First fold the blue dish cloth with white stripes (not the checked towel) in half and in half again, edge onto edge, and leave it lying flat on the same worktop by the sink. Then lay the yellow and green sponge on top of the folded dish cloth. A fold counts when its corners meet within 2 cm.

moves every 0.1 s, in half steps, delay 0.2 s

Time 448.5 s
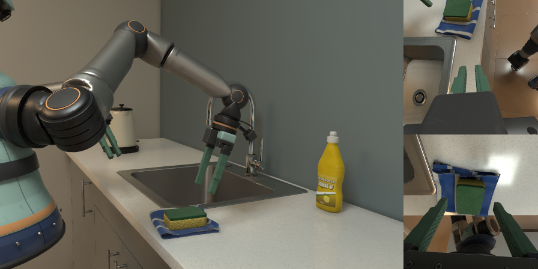C508 R508564477475596491535500406078e458475478 L442555510551577462424519437014e341519528

hold
hold
hold
hold
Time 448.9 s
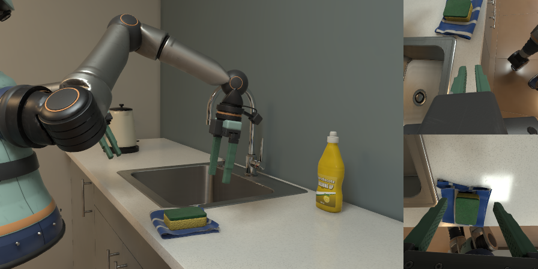C508 R513561479486599495535500406078e456474477 L442555510551578462424519437014e341519528

R500500500
hold
hold
hold
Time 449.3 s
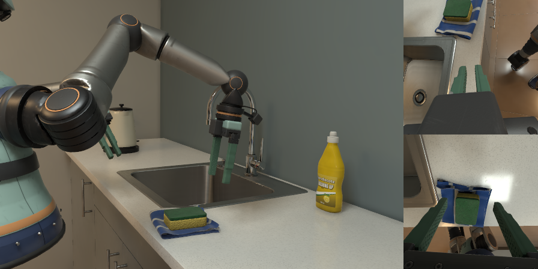C508 R513561479486599495535500406078e456474477 L442555510551578462424519437014e341519528

hold
hold
hold
hold
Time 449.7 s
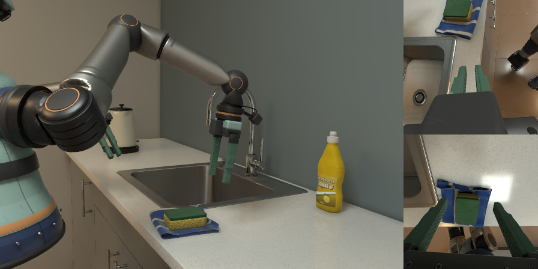C508 R513561479486599495535500406078e456474477 L442555510551578462424519437014e341519528

done
